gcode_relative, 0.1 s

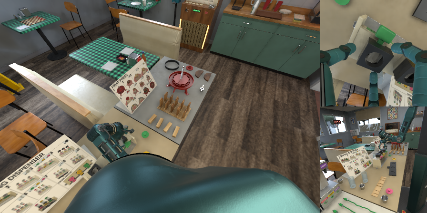R 449 76 178, 0 1 -100, -56 83 1, 76, tips 0 -46 152, 40 23 152, -41 24 152. Base. Head -25 55. Camera 95 -31 924, 52 -24 -82, -42 -91 0

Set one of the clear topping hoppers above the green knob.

G91 G1 X1.3 Y2.5 Z6.4 A0.0 B0.0 C1.1 S76.0
